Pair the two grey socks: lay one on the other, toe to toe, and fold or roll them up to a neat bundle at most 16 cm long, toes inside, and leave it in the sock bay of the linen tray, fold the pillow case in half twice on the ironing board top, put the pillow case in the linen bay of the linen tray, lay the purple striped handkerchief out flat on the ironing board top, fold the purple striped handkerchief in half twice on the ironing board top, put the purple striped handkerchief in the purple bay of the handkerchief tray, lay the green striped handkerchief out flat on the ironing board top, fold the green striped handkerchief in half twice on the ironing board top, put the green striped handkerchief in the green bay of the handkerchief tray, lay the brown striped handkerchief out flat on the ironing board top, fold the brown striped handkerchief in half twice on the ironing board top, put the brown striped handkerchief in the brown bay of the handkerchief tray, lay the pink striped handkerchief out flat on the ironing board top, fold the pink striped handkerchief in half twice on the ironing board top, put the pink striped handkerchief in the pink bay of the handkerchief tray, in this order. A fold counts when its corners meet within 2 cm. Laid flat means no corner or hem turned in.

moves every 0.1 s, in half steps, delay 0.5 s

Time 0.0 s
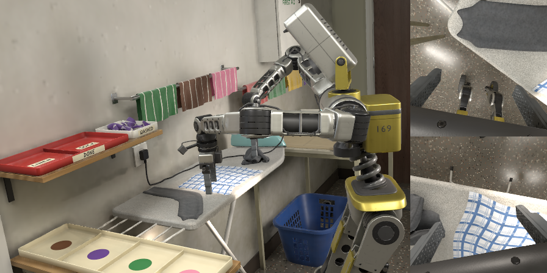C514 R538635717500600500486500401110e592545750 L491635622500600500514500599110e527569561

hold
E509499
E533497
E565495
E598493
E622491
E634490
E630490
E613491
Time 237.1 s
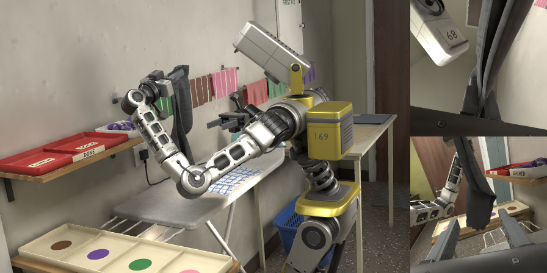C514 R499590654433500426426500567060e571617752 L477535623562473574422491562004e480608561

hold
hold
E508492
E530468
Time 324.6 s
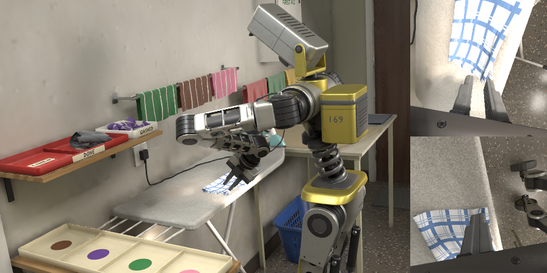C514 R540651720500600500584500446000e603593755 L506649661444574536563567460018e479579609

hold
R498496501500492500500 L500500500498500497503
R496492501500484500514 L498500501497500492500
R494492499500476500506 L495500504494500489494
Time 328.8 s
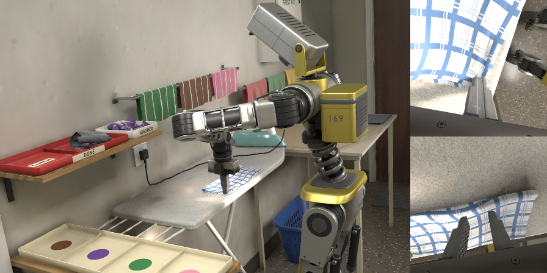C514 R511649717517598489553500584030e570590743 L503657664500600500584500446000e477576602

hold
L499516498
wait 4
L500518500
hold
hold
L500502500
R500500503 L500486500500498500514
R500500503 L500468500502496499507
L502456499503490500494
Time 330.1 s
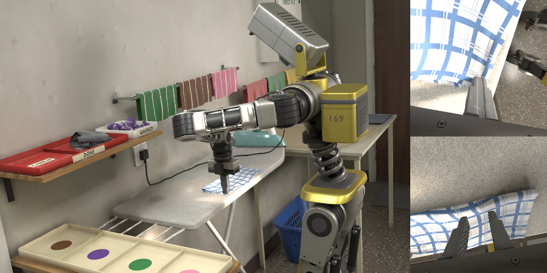C514 R511649717517598489554500584030e570590743 L503657664500600500584500446000e477576602

L502470499503480500500
R497500500 L501486504504472502503
R496502498 L502494506504470502500
L502494506504468502503
R498500497 L502496506504468502500
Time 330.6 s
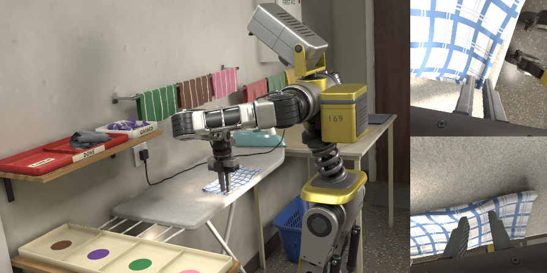C514 R511649717517598489554500584030e570590744 L503652664500600500586500449004e477573601

R496500498 L505496506505468503500
R496502498 L507496509504468502500
R496502498 L507498512504470502504
R495502497 L508498514504470502500e502498516
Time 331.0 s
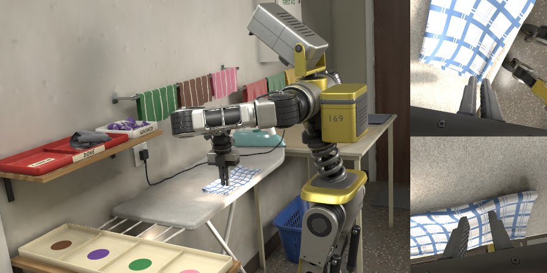C514 R510649717517598489554500584030e570590743 L504649665499600503595502468011e477573600

R495502497 L511498514504468502500
R496502495 L510498515505468503500
R495502494 L511500517505468503504
R492500493 L509500518504468502500
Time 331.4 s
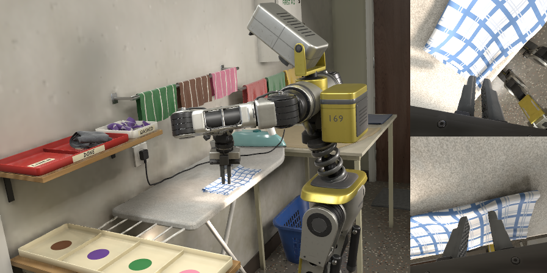C514 R510649716517598489554500584030e569590743 L505648667496600506600505492015e477574601

R495500494 L511500520504468502500
R495500494 L511498520504470502500
R497502492 L511498520504470502504
R497502492 L511500520507468502500e507502525
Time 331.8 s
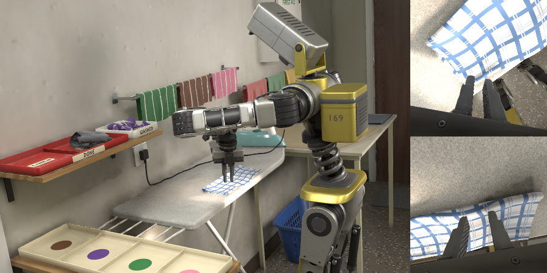C514 R508649716517598489554500584030e568590742 L507648670492599508598507517019e478575605

R495504491 L513500520507468502500
R491504489 L514502524507470502500
R490506487 L516508530506470501504
R489506483 L517512538507470499500
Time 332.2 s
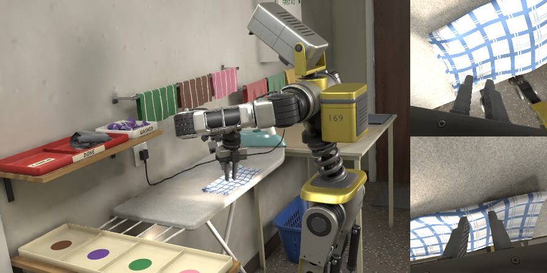C514 R507649714517598489554500584030e566590741 L509647674488599508591507540023e479577610

R488506479 L519514543508470501500
R487508477 L522516547508468501500
R488508479 L525516547508470501503
R489506483 L520514538507478502500
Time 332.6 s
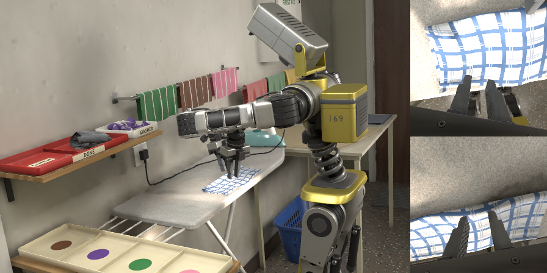C514 R506650712517598489553500585030e565591739 L513648679485598510579506561027e481579617

R493504488 L514510527506484501500
R497502492 L507506512
L502502503
hold
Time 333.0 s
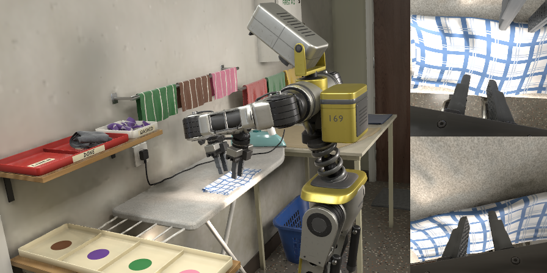C514 R503652707517598489554500584030e561592736 L517651689482598512561502579030e487584626

hold
R500502500 L500502500
R498508501 L497506500e500496503
R498512501 L496510498
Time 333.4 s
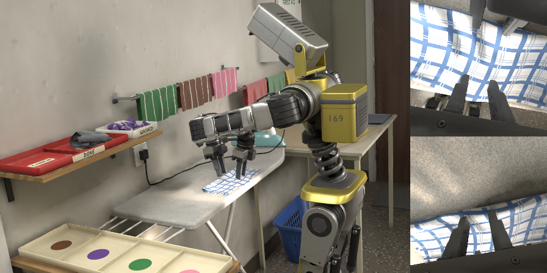C514 R502652705517598489554500584030e560593734 L520653694480597513553500585030e489586630

R500512500 L496510498501500502500
R500510500 L497510500
R500510500e497498500 L500510500
R500510500 L500508500
R500508500 L498506501
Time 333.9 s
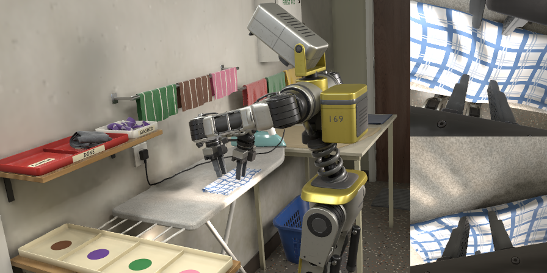C514 R502654705517598489554500584030e560593734 L519654694480597513554500584030e489586630

R501510502 L498506501
R500500500 L500500500
hold
R498496501
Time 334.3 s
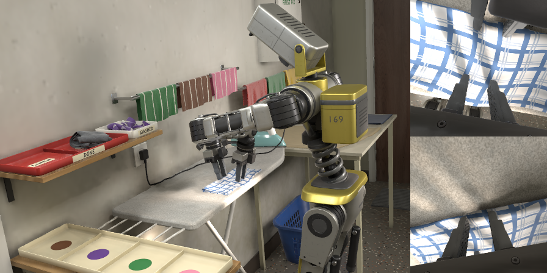C514 R502656705517598489553500584030e560594734 L519656694479597513554500584030e489587629

hold
R500500500
hold
hold
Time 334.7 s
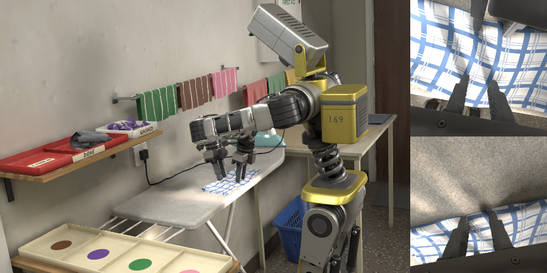C514 R502656705517598489554500584030e560594734 L519656694479597513554500584030e489587630

R501502502 L498502501
R501504502 L498504501
R502506499 L500504500
R502506499500500500492 L500506500500500500493
R500506500
R500506500
hold
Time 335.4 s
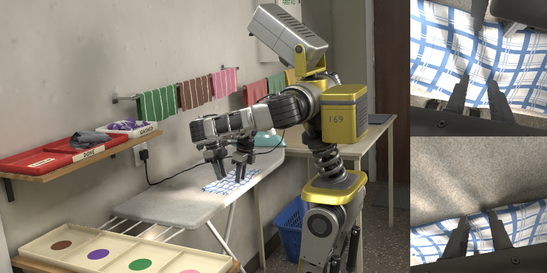C514 R502656705517598489554500584030e560594734 L519657694479597513554500584030e489587629

R500508500499502498495 L500506500500500500494
R500506500
R500506500500500500492 L499506498499500498493
hold
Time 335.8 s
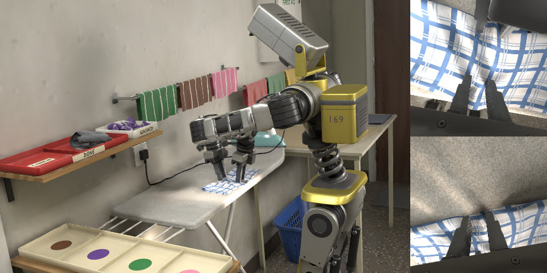C514 R502657705517598489553500584022e560594734 L519657694479597513553500585023e489587630

R501506502500500500497 L500504500500500500497
hold
L500506500
hold
